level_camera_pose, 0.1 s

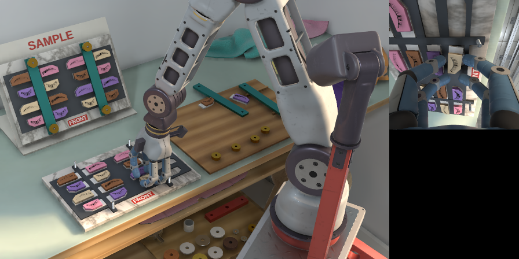R -70 1013 1187, -16 99 5, 59 14 -79, 26, tips 18 -21 146, 18 21 146, -18 15 144, -18 -15 144. Base. Camera 1051, 3 59 81, 100 -5 0
R483753547484599505559514421026t500500500i500500500m500500500r500500500 B500500500

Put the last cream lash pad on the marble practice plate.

R483752546484599505559514421028t501498500i500499500m500503501r500497501
